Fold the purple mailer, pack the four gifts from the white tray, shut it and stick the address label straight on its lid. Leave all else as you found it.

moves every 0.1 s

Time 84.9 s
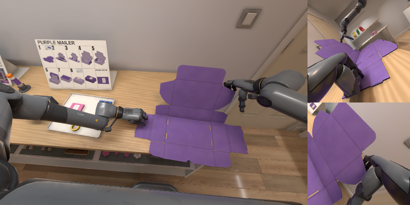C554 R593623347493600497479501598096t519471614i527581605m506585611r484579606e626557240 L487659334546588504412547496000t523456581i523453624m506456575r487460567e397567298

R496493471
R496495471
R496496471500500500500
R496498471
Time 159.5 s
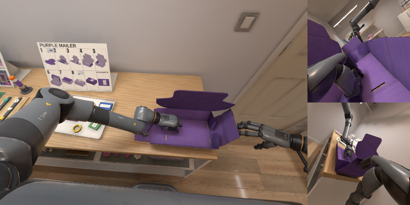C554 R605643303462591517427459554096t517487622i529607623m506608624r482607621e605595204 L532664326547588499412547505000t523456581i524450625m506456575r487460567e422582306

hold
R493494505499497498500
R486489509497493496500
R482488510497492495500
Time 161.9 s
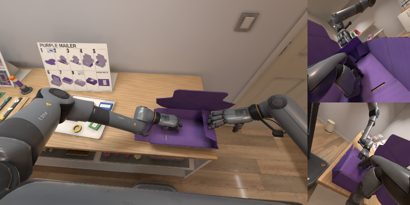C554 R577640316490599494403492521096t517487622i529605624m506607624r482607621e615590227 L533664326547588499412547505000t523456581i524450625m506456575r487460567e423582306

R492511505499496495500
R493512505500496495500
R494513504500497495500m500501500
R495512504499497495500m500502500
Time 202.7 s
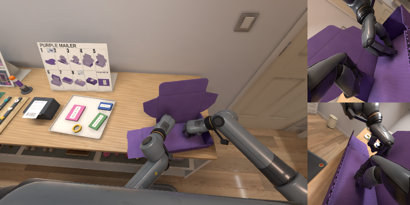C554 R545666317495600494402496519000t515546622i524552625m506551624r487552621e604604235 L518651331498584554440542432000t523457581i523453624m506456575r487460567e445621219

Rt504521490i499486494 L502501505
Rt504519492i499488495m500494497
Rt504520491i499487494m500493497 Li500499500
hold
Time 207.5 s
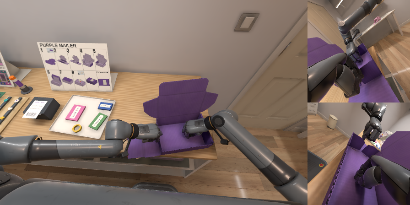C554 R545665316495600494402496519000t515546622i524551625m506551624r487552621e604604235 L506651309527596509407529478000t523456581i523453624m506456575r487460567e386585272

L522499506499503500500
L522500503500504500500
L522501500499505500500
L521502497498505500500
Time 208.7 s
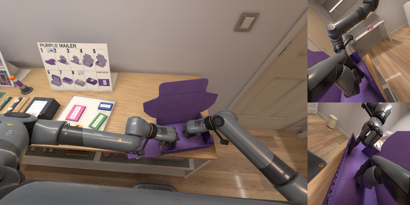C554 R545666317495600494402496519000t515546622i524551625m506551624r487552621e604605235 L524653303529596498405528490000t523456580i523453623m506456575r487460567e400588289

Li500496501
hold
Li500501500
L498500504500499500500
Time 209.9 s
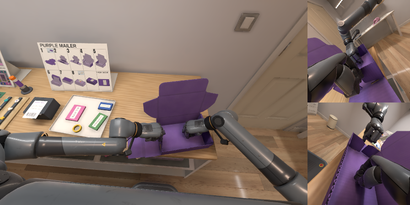C554 R545666317495600494402496519000t515546622i524551625m506551624r487552621e604605235 L507652309527596508406528478000t523456580i523453624m506456575r487460567e389586276

L480502493500496500500i500499500
L474500492500495499500
L463497493501491497500
L460496493501489496500i500499500
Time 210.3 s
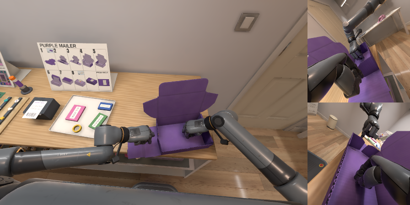C554 R545666316494600494402496519000t515546622i524551625m506551624r487552621e604604235 L496651306528595511409530471000t523457581i523453624m506456575r487460567e381583262

L467496488501490497500
L474495486502491497500
L476495485502490497500
L478496483501490497500
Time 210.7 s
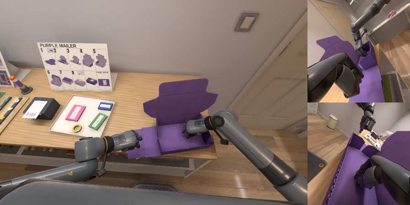C554 R545666316495600494402496519000t515546622i524551625m506551624r487552621e604605235 L481648300531593518417536458000t523457581i523453624m506456575r487460567e376580239

L480498481501490497500
L482498480502491497500
L483498479502490497500
L486499484502492498500
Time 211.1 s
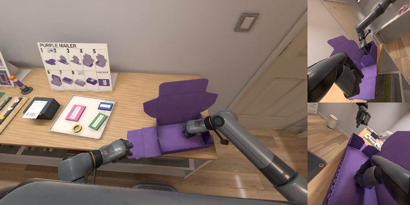C554 R545666317495600494402496519000t515546622i524551625m506551624r487552621e604605235 L473646291532591525425541448000t523457581i523453624m506456575r487460567e379577215

L493500493
hold
hold
hold
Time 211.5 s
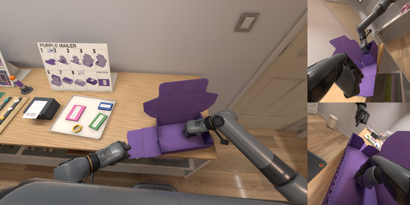C554 R545666316495600494402496519000t515546622i524551625m506551624r487552621e604604235 L471646290532591526426541447000t523457581i523453624m506456575r487460567e381576209

Lt500499502i500496501
Lt499500515i501487504m500499511r500501505
Lt497517536i503467505m500489531r500499524
Lt494545540i505450500m500460545r499473548
Lt495551525m500441535r496446548
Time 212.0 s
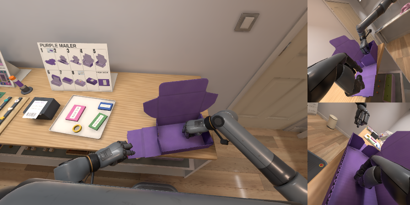C554 R545666317495600494402496519000t515546622i524551625m506551624r487552621e604605235 L472646290532591526426541447023t520472617i526422629m506444609r487457595e381576210

Lt497537506m500449516r495437526
Lt499519498i502485496m500477502
Lm500491499
Lr499494499
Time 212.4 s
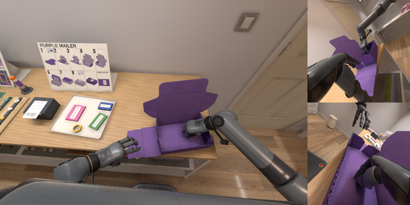C554 R545666317495600494402496519000t515546622i524551625m506551624r487552621e604605235 L472646291532591526426541447096t517511622i529397624m506396625r482395621e381576210

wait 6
Le503500494
Le504501491
Le506502488
Le509504484
L500502499500499500500e503500494
L498507491501495498500e514503474
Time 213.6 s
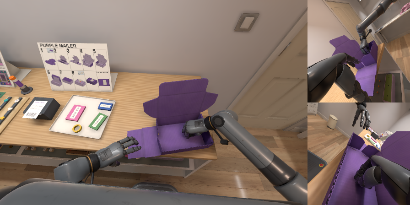C554 R545666316495600494402496519000t515546622i524551625m506551624r487552621e604605235 L471647290532591526426541446096t517513622i529394623m506393624r482393621e381576209

L497513483503490497500e527502454
L495517478504488496500e527497457
L496518476504487496500e522494466
L495519477503487497500
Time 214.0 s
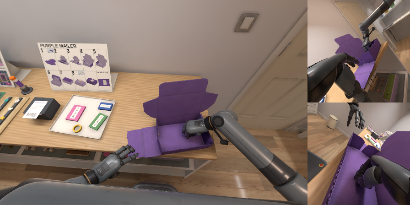C554 R545666317495600494402496519000t515546622i524551625m506551624r487552621e604605235 L469653282533587536439549438096t517513622i529394623m506393624r482393621e390575193

L496518480503488497500
L499521485504488497500e515506488
L502524491505487497500
L503525495505487497500
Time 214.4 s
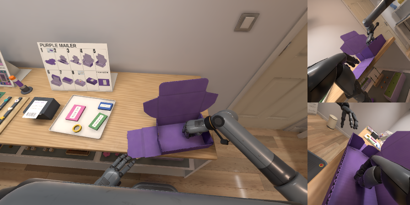C554 R545666317495600494402496519000t515546622i524551625m506551624r487552621e604604235 L467661275529583548454556431096t517513622i529394623m506393624r482393621e398578187

L504525495505488497500e519520496
L504524494505488498500
L503525495505487498500
L504528500505486498500
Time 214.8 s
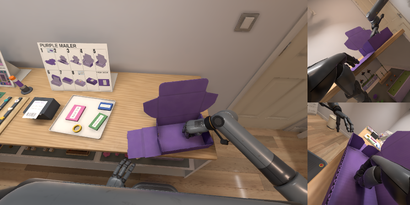C554 R545666317495600494402496519000t515546622i524551625m506551624r487552621e604605235 L467671273522578559470563428096t517513622i529394623m506393624r482393621e407587186

L505531505506485498500
L506532507506484498500
L506530508506485499500
L505519505503491499500
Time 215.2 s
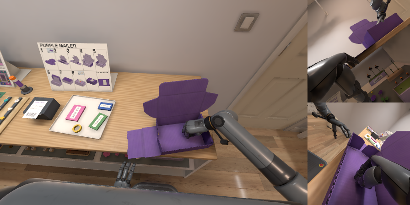C554 R545666317495600494402496519000t515546622i524551625m506551624r487552621e604605235 L468684275510571570488571430096t517513622i529394623m506393624r482393621e421600189

hold
hold
hold
hold
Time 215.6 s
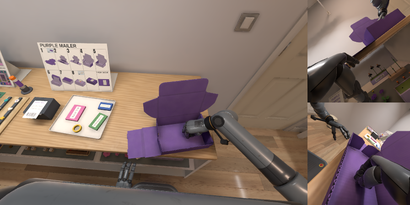C554 R545666317495600494402496519000t515546622i524551625m506551624r487552621e604605235 L469685275509570571490571430096t517513622i529394623m506393624r482393621e423602190

hold
hold
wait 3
L502500508500498500500
L503500515500497500500e505505503
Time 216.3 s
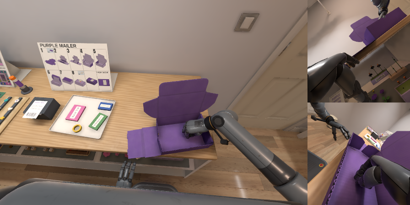C554 R545666317495600494402496519000t515546622i524551625m506551624r487552621e604605235 L469685277507570571492571430096t517513622i529394623m506393624r482393621e424602190

L504499517500497501500
L504499516500498501500
L503495510500498500500
L501490505
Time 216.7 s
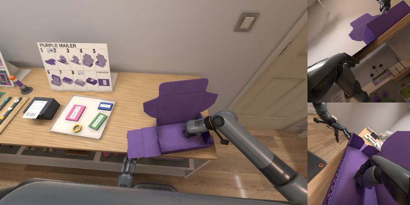C554 R545666316495600494402496519000t515546622i524551625m506551624r487552621e604604235 L470684282505570571493571430096t517513622i529394623m506393624r482393621e426604190

L499484501499500500500
L498479501498501500500
L495478502496506500500
L492480505496511501500
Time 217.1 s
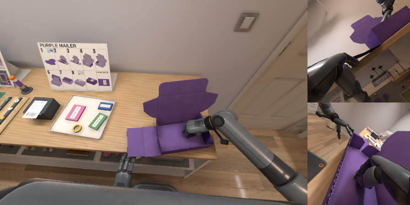C554 R545666317494600494402496519000t515546622i524551625m506551624r487552621e604605235 L469675282509573568489568428096t517513622i529394623m506394624r482393621e423598185

L491484508497514501500m500499500
L491487509497515500500
L491489510497515501500
L493490510498515501500
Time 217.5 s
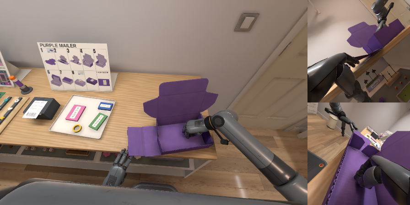C554 R545666317495600494402496519000t515546622i524551625m506551624r487552621e604604235 L466670286522576561472565429096t517513622i529394623m506393625r482393621e410592188

L495489510498514501500m500499500
L496487510498513501500
L498486510498513501500
L499486509498513501500
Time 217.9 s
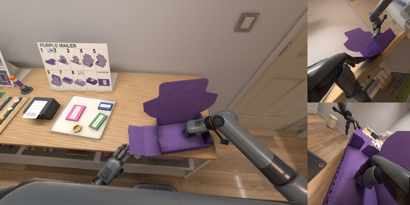C554 R545666317495600494402496519000t515546622i524551625m506551624r487552621e604604235 L465664289532578554457562435096t517513622i529394623m506393625r482393621e397588195

L499486509498512501500
L499488509498511501500
L499493507499507501500
Lm500498500
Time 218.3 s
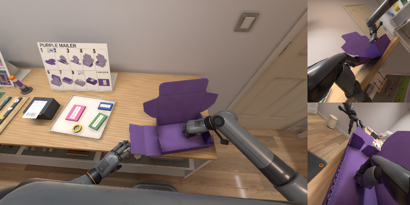C554 R545666316495600494402496519000t515546622i524551625m506551624r487552621e604604235 L465660291537580548449561439096t517513622i529394623m506393625r482393621e388584203

L501499501500501500500
hold
hold
hold
Lm500500499
hold
hold
hold
hold
hold
hold
Lm500499500
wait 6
Lm500500501
hold
hold
hold
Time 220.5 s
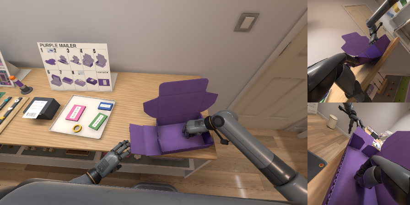C554 R545666317495600494402496519000t515546622i524551625m506551624r487552621e604604235 L465660291538579547448561440096t517513622i529394623m506393625r482393621e388584204

hold
Lm500500499
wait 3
L503494505499505501500
L505487510498510502500m500498499
L505484512498513503500
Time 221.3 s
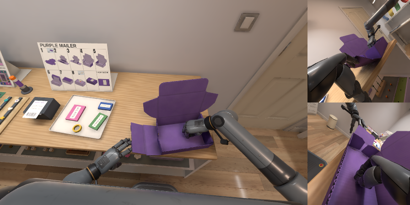C554 R545666317495600494402496519000t515546622i524551625m506551624r487552621e604605235 L467657294541581542442559444096t517513622i529394623m506394624r482393621e384582208

L505484511498513502500
L506484511498513502500m500498500
L506485511498513502500
L509483513497513503500
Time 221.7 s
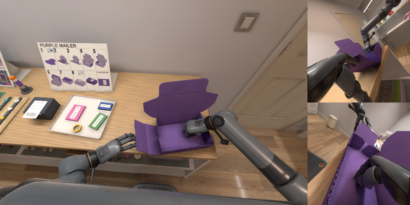C554 R545666317495600494402496519000t515546622i524551625m506551624r487552621e604605235 L470650297545584532430555455096t517513622i529394624m506392624r482393621e376576223

L513482514497514505500
L515481515497515505500
L516482515497515505500m500501500
L518484515498513505500i500498499
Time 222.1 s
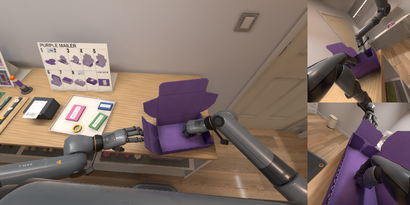C554 R545666316495600494402496519000t515546622i524551625m506551624r487552621e604604235 L477643302543588519417547470096t517513622i529395624m506392624r482393621e372567244

L521485513498511505500
L523486512498510505500
L523487512498509506500
L523490511498507506500i500497499
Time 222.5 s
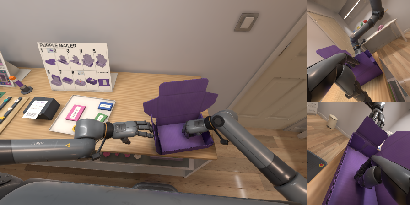C554 R545666317495600494402496519000t515546622i524551625m506551624r487552621e604604235 L487638306538592511410539480096t517513622i529396624m506394624r482393621e374562263

L524492510499506507500m500499500
L524494509499505507500
L523494509499504506500
L514496506499503504500
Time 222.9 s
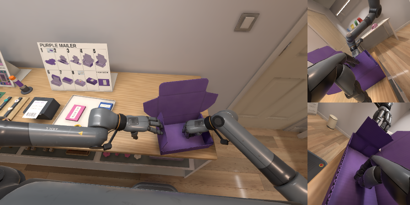C554 R545666316495600494402496519000t515546622i524551625m506551624r487552621e604604235 L496635309530595507406530486096t517513622i529394624m506393625r482393621e379563276

hold
L501500501
Li500498499
hold
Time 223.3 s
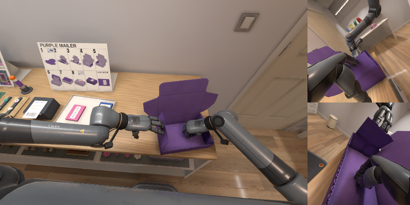C554 R545666317495600494402496519000t515546622i524551625m506551624r487552621e604604235 L496635309529595507406530487096t517513622i529395624m506393625r482393621e380562278

hold
Li500498499
Li500498499
hold
hold
Lm500498500
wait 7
Lm500497499
hold
hold
hold
hold
hold
hold
Lm500497500
hold
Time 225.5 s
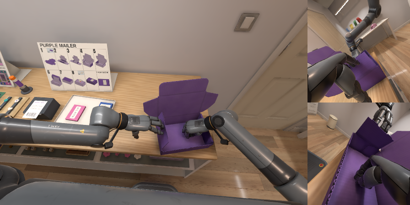C554 R545666317495600494402496519000t515546622i524551625m506551624r487552621e604604235 L496635309529595507406530487096t517513622i529398625m506393624r482393621e380562278

hold
L508502502499500503500e503511502
L514502503499500507500
L517502503498500508500
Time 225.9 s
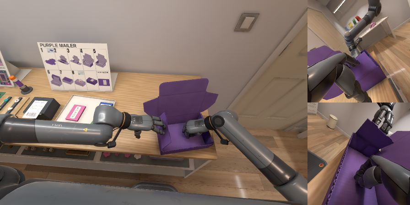C554 R545666317495600494402496519000t515546622i524551625m506551624r487552621e604604235 L499636309525597506404526486096t517513622i529398625m506393625r482393621e382566279

L517503504499500509500
L517506504499500511500
L516509503498500513500
L513512503498500513500m500497499
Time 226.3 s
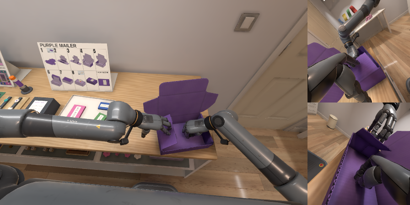C554 R545666317495600494402496519000t515546622i524551625m506551624r487552621e604604235 L506639310510599504402510486096t517513622i529398625m506393625r482393621e389571287

L509513502498500512500
L505509502
Lm500499500
L500502501500500501500
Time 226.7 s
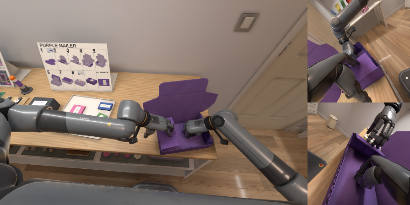C554 R545666317495600494402496519000t515546622i524551625m506551624r487552621e604604235 L508642310499600502401500486096t517513622i529398625m506391624r482393621e394574292

Lm500500501
Lm500501500
Lm500502500
hold
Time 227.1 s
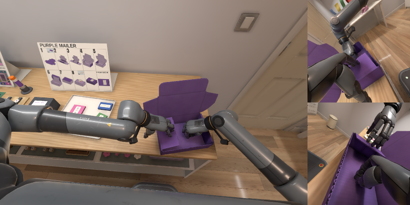C554 R545666317495600494402496519000t515546622i524551625m506551624r487552621e604605235 L508642310499600503401499486096t517513622i529398625m506391624r482393621e394574292

hold
Lm500502501
Lm500503501
hold
Lm500503501
Lm500503501
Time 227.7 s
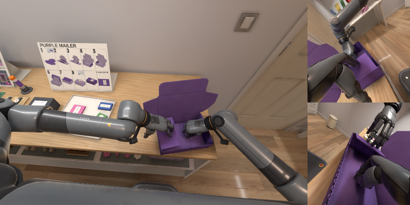C554 R545666317495600494402496519000t515546622i524551625m506551624r487552621e604605235 L508642310499600503401499486096t517513622i529398625m506392624r482393621e394574292

hold
hold
Lm500503500
hold
hold
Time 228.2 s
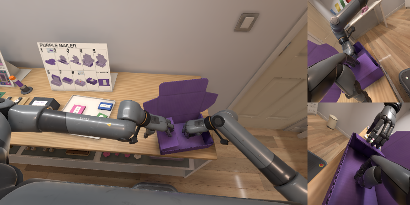C554 R545666317495600494402496519000t515546622i524551625m506551624r487552621e604605235 L508642310499600503401499486096t517513622i529397625m506394624r482393621e394574292

hold
Lm500501501
hold
hold
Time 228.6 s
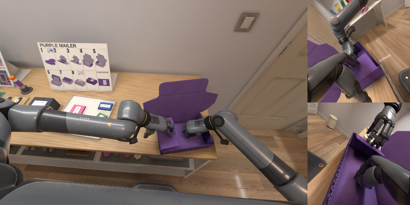C554 R545666317495600494402496519000t515546622i524551625m506551624r487552621e604605235 L508643310499600503401499486096t517513622i529397625m506394625r482393621e394574292

Lm500501500
hold
Lm500501500
L500504502m500500501
L500507502m500499500
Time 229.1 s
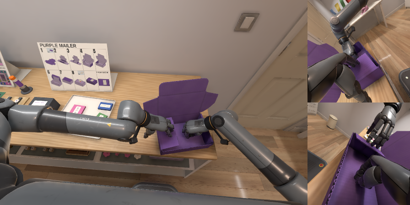C554 R545666317495600494402496519000t515546622i524551625m506551624r487552621e604605235 L508643310499600503401499486096t517513622i529397625m506393625r482393621e394574292

L500509501
L501510501m500501500
L501510501
L500510501
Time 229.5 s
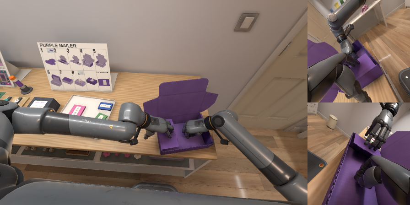C554 R545666317495600494402496519000t515546622i524551625m506551624r487552621e604604235 L508646310499600502401499486096t517513622i529397625m506392625r482393621e395576291

L500510501m500502500
L500510501
L501511501i500496498
L501511501
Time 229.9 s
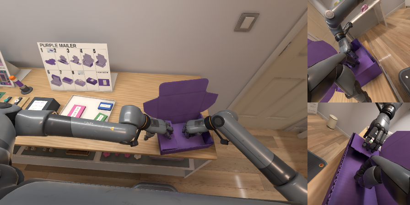C554 R545666317495600494402496519000t515546622i524551625m506551624r487552621e604604235 L508650310499600502401499486096t517513622i529397624m506394624r482393621e395578291

L500508501i501495498
hold
Li501495498
hold
Li500496498m500500501
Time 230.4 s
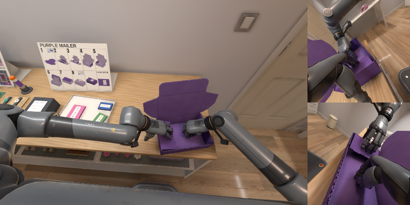C554 R545666317495600494402496519000t515546622i524551625m506551624r487552621e604605235 L508652310499600503401500486096t517513622i529394624m506394624r482393621e396579290

Lt500496502i500499500m500502501r500501500
L501502502t500487502i499507501m500508500r501507500
L502503502t500482502i499512501m500511500r501512500
L502504502i499512501m500512500r501511500
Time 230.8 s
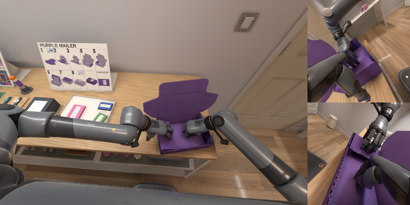C554 R545666317495600494402496519000t515546622i524551625m506551624r487552621e604604235 L508652310499600503401500486085t517501624i529399624m506398624r483400621e396580291

Lt500490500i499507501m500501500r501511500
L500503501t500489499i500499500m500497500r501511500
L501503501t500487499r501511500
L502504501t500498500i500502500m500501500r500499500
